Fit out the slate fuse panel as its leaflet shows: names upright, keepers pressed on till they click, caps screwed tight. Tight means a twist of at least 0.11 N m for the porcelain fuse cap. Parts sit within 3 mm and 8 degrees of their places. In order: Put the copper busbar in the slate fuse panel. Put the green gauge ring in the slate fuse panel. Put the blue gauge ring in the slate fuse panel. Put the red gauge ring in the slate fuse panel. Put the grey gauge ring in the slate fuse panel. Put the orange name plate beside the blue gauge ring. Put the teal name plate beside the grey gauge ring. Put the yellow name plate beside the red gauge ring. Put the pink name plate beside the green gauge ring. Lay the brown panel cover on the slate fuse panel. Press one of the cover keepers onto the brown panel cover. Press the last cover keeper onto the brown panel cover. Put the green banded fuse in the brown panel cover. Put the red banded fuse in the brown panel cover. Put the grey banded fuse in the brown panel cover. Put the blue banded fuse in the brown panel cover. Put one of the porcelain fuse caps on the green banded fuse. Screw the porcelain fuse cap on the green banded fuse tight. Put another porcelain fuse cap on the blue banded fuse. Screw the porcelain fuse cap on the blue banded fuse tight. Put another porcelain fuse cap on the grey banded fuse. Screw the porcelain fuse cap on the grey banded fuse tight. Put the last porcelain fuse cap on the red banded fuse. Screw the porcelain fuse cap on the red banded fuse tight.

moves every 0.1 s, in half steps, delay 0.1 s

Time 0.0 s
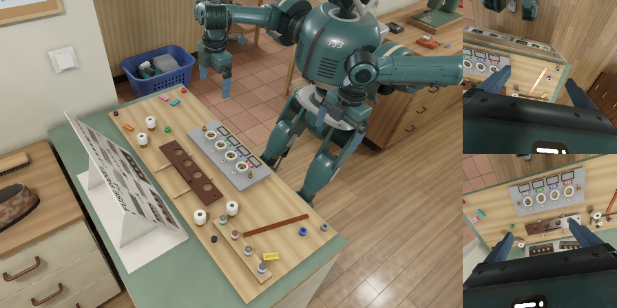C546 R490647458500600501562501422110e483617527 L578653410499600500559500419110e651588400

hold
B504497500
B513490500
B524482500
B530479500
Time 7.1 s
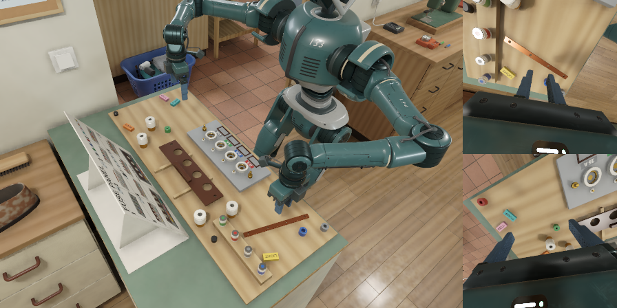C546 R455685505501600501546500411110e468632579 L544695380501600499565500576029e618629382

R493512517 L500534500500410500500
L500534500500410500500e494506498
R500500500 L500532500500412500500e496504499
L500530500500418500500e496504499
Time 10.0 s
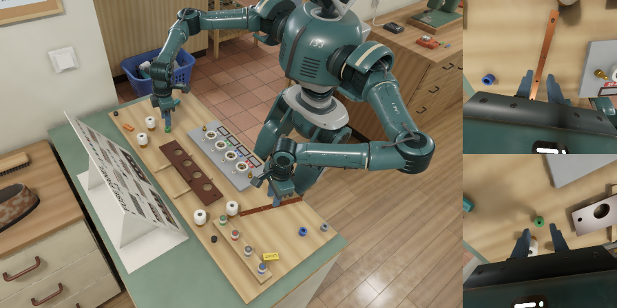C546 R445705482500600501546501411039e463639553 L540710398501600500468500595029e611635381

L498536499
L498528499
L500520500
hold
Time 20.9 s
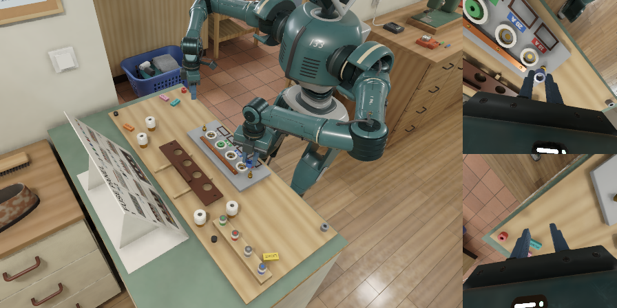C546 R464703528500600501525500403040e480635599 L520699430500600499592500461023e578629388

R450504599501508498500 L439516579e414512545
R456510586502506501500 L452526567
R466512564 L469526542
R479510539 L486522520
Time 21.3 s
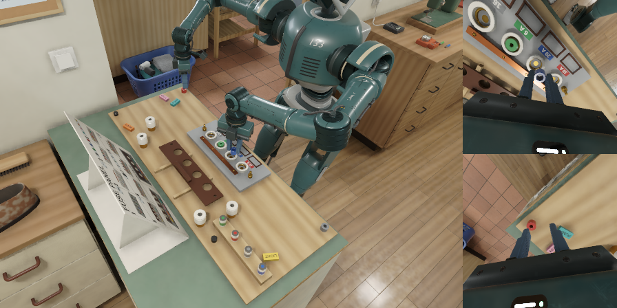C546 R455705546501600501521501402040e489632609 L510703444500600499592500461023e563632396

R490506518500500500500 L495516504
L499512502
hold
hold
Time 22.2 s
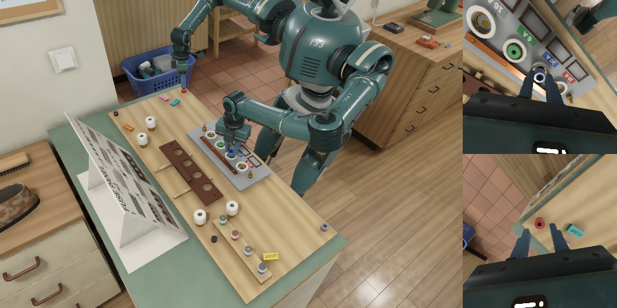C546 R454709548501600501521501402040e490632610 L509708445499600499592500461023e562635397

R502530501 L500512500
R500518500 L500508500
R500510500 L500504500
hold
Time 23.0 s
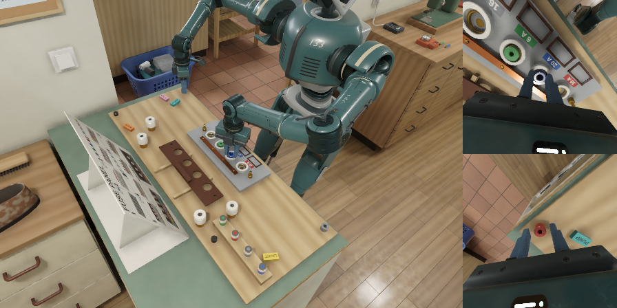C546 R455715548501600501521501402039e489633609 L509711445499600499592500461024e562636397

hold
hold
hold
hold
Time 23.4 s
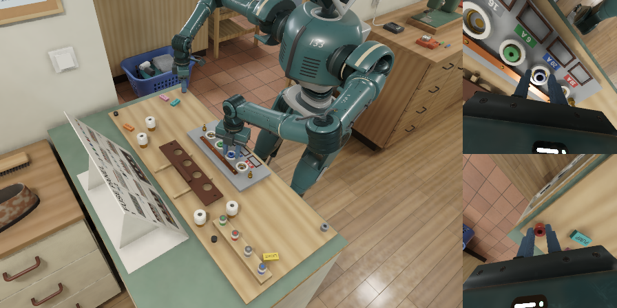C546 R454715548501600501521501402023e489633609 L509711445499600499592500461034e562636397

R499490497 L501490498
R502470494 L503472495
R512454475 L521460480
R530448445 L548464458
R542456420 L571476435500500500505
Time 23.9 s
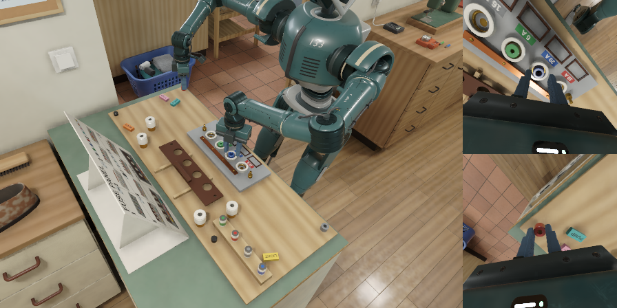C546 R456708545501600501520500402023e488633608 L512705442499600499592500460034e568632393

R549472407 L582490423
R549488403 L585498418
R550498401e441508423 L588500417e614488461
R554500399 L588500417
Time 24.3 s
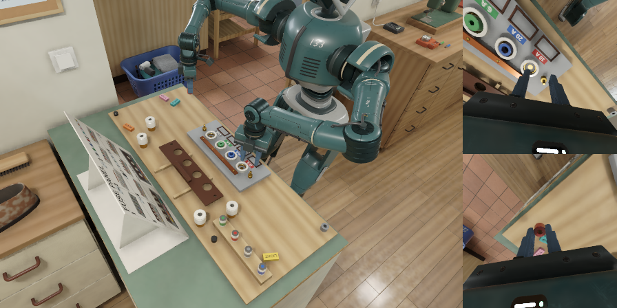C546 R466703526501600501521501402023e477635595 L529703426499600499592501460039e591630383

R554500399 L587500419
R557500398 L586500416
R555502402 L583498416
R554502403 L581500417
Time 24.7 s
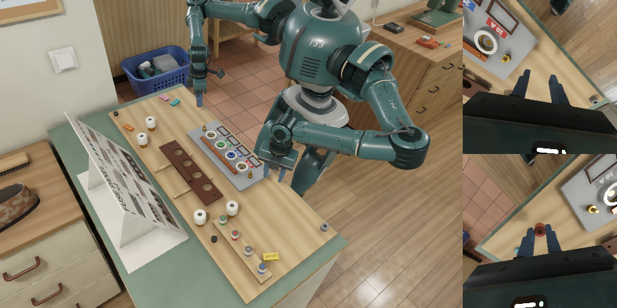C546 R477703505501600501521501402023e467638574 L547703409499600499592501460039e616630382

R554500403 L580504419
R555498405 L582504418
R558500404 L588502417
R558500404e504506384 L585502422
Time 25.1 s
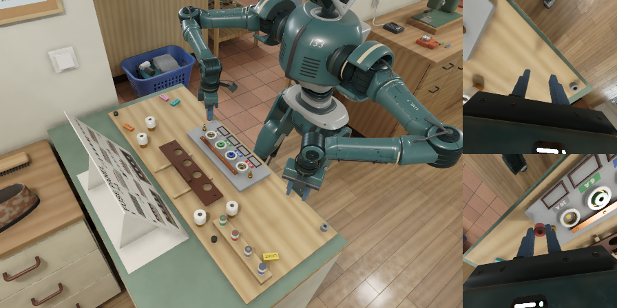C546 R489703485501600501520501402023e464641551 L564703392499600499592501460039e638631387

R558500401e513500381 L578504428
R556498400e522504386 L561508442
R554500399 L543512459
R550500401 L523512480
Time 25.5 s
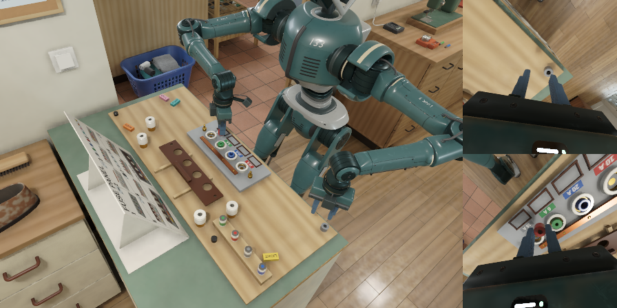C546 R501703464501600501521501402023e468642526 L579704378499600499592501460039e650632393

R549502403 L508506491
R551504407
R550506413 L500500500
R541508426
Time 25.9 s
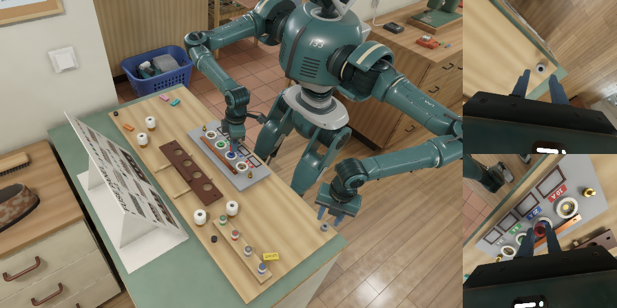C546 R511704444501600501520501402023e478643507 L581705376499600499592500460039e650632393

R528510449
R515510471
R506508485
hold
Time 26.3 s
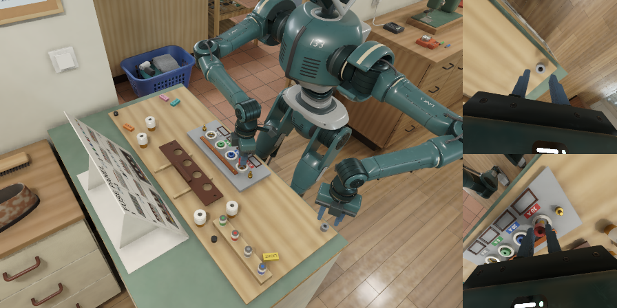C546 R517705434501600501520501402023e484644500 L581705376499600499592500460039e650632393

R499502497
hold
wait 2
R502510501 L503514499
R503518502 L503528499
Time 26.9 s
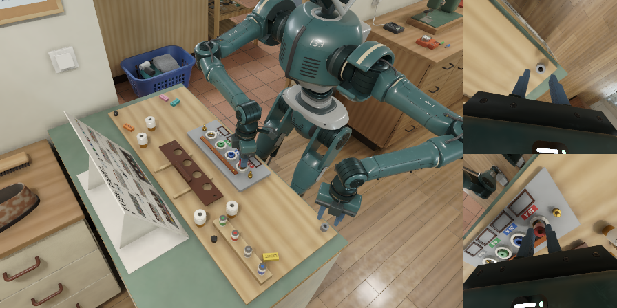C546 R517706434501600501521501402023e484645500 L581706376499600499592500460039e650632393

R502522501 L503536499
R500520500 L501534498
R500516500 L501528498
R500510500 L500522500
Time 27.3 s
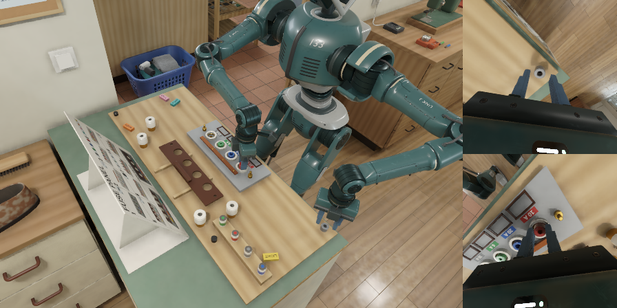C546 R517710434500600501521501402023e484646500 L581713376499600499592500461039e649633392

L500512500
hold
hold
R500504500500500500515 L500500500500500500470
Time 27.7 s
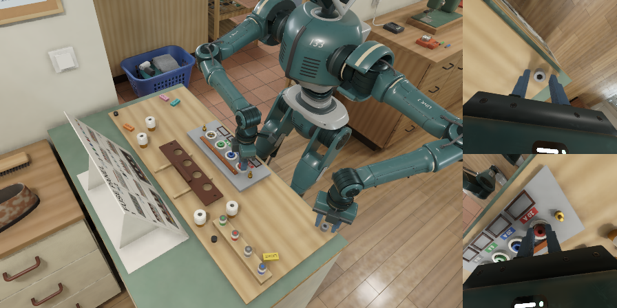C546 R517711434500600501521501402023e485647500 L581715376499600499592500460039e648633392

R500504500500500500511
hold
hold
R498500503 L500496500
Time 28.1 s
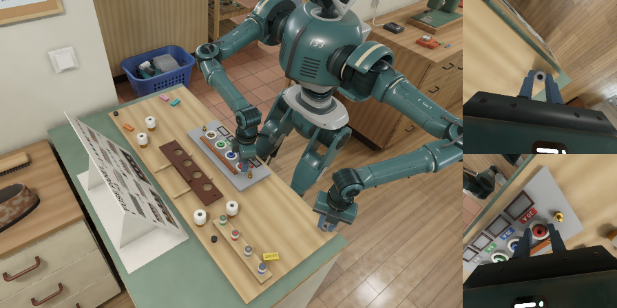C546 R517711434500600501521500402033e485647500 L581715376499600499592500460023e648633392

R495484504 L499478502
R486466507500502500500 L493458507
R458460520499514497500 L472442527
R428470535499528497525 L450440548
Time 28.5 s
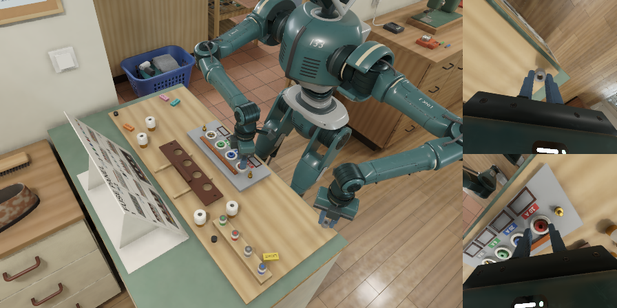C546 R513705436501600501517500401034e481644502 L579707378499600499592501461023e649632393

R405484547499546497500 L431458566e450490471
R400492548501562496500 L423480578e428488463
R396498546501572496500 L421492584
R393502543501572496500 L421496584
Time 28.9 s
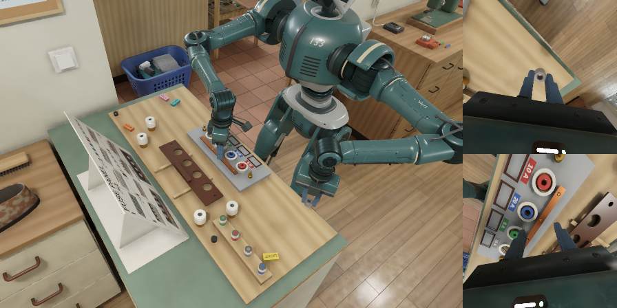C546 R494703445504600499476500403059e472643517 L564701394500600499592500461023e635630386

R392502545499572497500 L419500583
R391500547498574496500 L418502582
R394500549497572498500 L419502580
R395500547497572498500 L420502579
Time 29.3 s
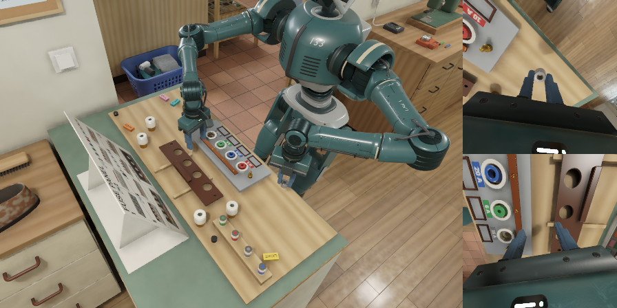C546 R472703455505600495431500428059e467643531 L547701411500600499592500461023e613631381

R396502546497572498500 L420502579
R395502544497572498500 L419502580
R396500543496572499500 L419500583
R396498543496572499500 L421500584
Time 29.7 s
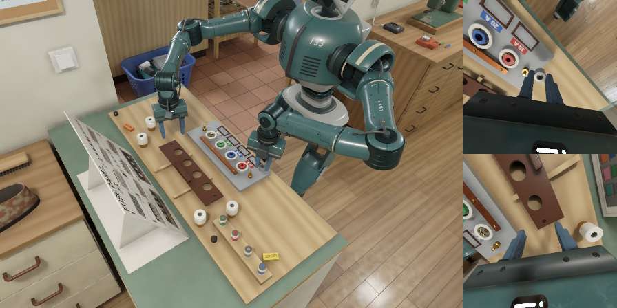C546 R451703463503599490404501472059e465643541 L530702428500600499592500461023e588633384

R391496547496572499500 L423500585e383474544
R391496547496572502500 L421500584e387472552
R391500547496572502500 L420496581e401486556
R392502548496568502500 L421500584
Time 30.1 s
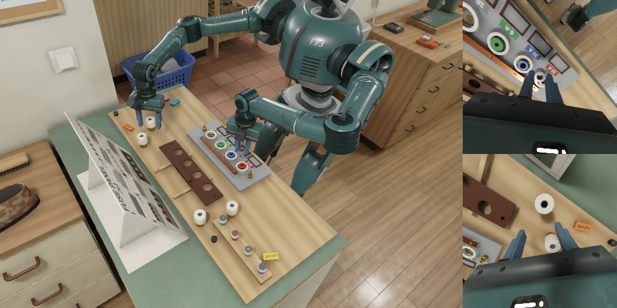C546 R428703472497599487403501525059e464643545 L514702445500600499592500461023e565630395

R401506546496552502500 L418500582
R414512541498536503500 L418502585
R438518528501518503500 L423506581
R463518516502506501500 L429510573
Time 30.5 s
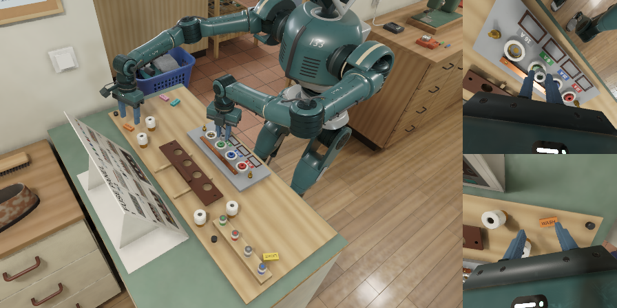C546 R410705480493599487414501552059e465643542 L497702463500600499592499461023e548633411

R484512506 L448514552
L470516530
L485514512
L493510503
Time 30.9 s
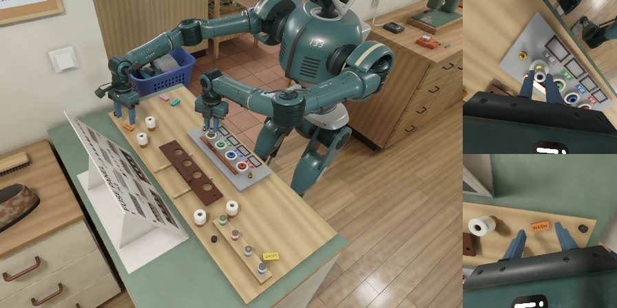C546 R408707481493599487414500552059e465644540 L490705471499600499592500461023e542635420

L498506499
hold
hold
hold
R503514502500502500500 L503508499
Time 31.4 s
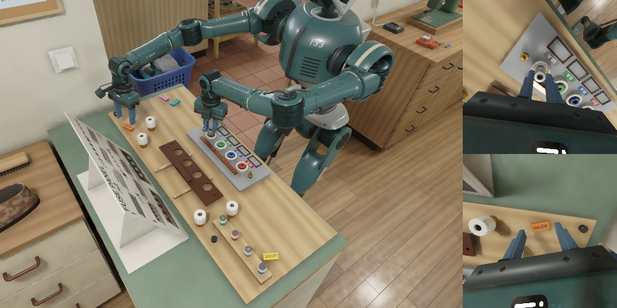C546 R408707481493599488414500551059e465644540 L489706471499600499592500460023e542636420

R505528503500504500500 L504518498
R507538505 L504522498
R503538502 L501518498
R502532501 L500514500
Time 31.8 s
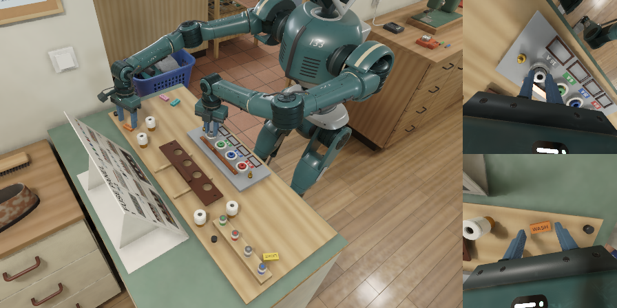C546 R409713482492599488415500553059e465647540 L490710470499600499592500461023e542638420

R500522500 L500508500
R500510500
R500504500
hold
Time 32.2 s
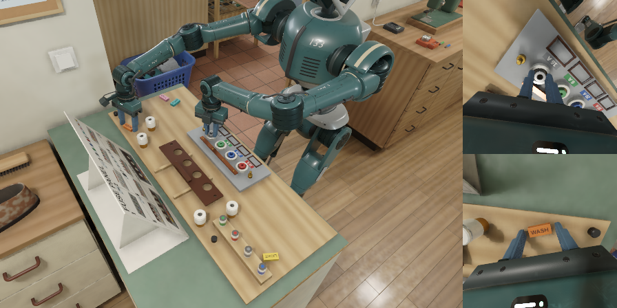C546 R409716482492599488415500553059e466648540 L490711470499600499592501460023e542638420

hold
R500498500500500500470 L502502501500500500514
L502502501500500500512
hold
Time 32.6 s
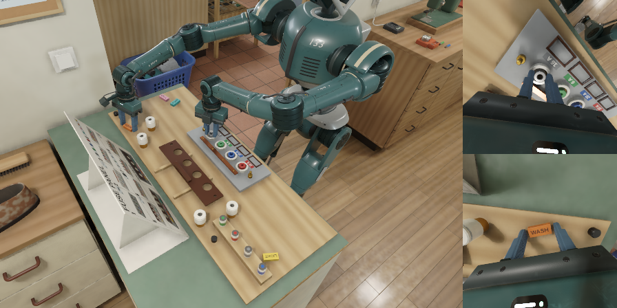C546 R409716482492599488415500553044e466648540 L490711470499600499592501460032e542638420

R500500500
R500498500 L501496498
R503480499 L502480497
R508458498500502500500 L504460491500498500500
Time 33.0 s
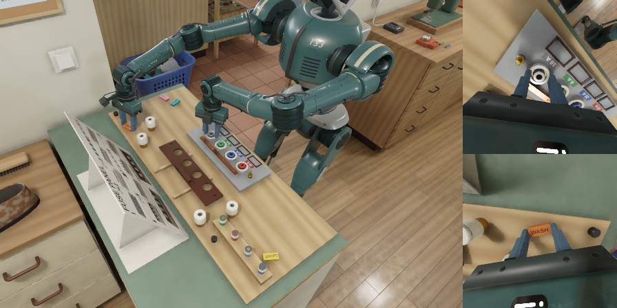C546 R409715482493599488415500553043e466647540 L490709470499600499592500460035e542637420

R525432495500504500500 L513452463500490500500
R548420489500504500500 L527456431500478500500
R574430483500506500500 L538472405500462500500
R595456478498510499500 L542490396500450500500
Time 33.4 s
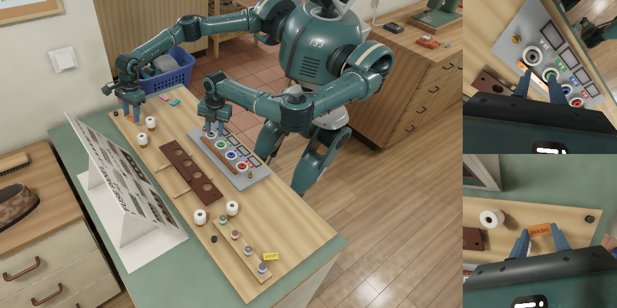C546 R418700480491599488417499556043e464641549 L495701458499600499597501475035e549632409

R606480473499510497500 L542500393501444498500
R610494471501510498500 L543500394501442498500
R612500470501510498500 L543498394498440499500
R613502473501510498500 L542500396498442499500
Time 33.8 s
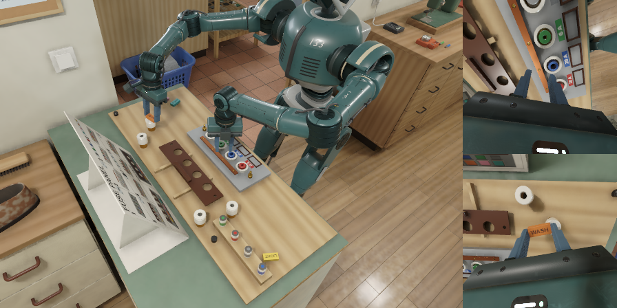C546 R440698474490599488421499562043e464641553 L504701437500600499599501516035e565631395

R613502473499510497500 L540500394500442500500
R612502470498510499500 L542502393500442500500e573494460
R612502470500510500500 L544502392500442500500e571494466
R611504472501510498500 L546502393499442497500e572496472
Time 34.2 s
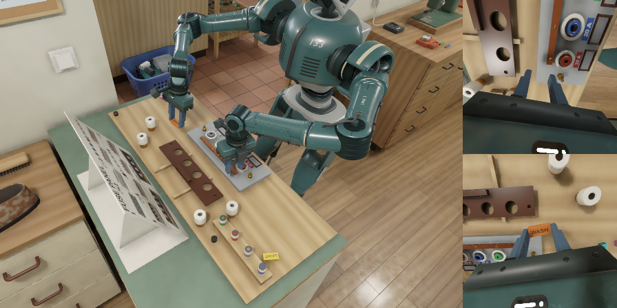C546 R463698468489599489426500567043e464643550 L513701415500600499583501555035e580631387

R608504472501510498500 L546500393499442497500e566500477
R608504472501510498500 L543496394500442500500e564498481
R611502472500510500500 L540496392500442500500e559498484
R611500472500510500500 L539498393500442500500e548500489
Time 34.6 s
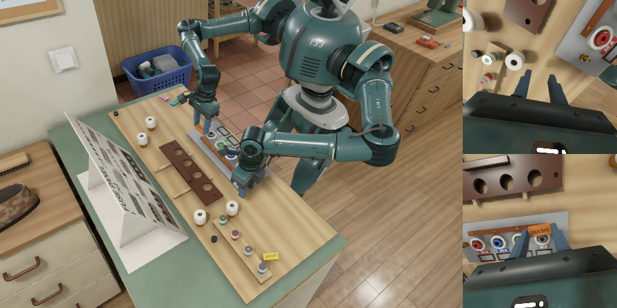C546 R486698462489599490431500573043e465645539 L521700393501600500553500585035e594630383

R608502472500510500500 L538500395498442499500e541500494
R607506471500510500500 L540498394498442499500e537500496
R604516472499508497500 L544500397498444499500e531500497
R597524474499506497500 L543506401500446500500e527502496
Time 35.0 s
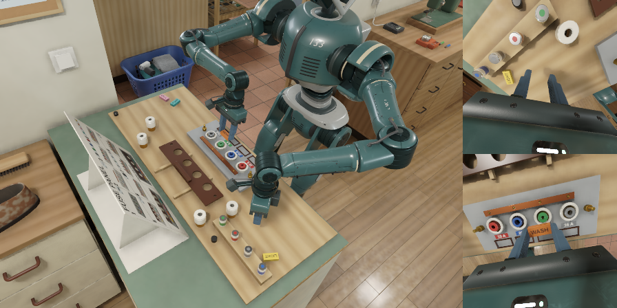C546 R509700456488599491436500577043e471649523 L529700371502600500514500599035e602630382

R571534481 L539514411499460502500
R547540488500502500500 L534520419497474501500
R521534495 L523528445498488499500
R508522498 L511530469
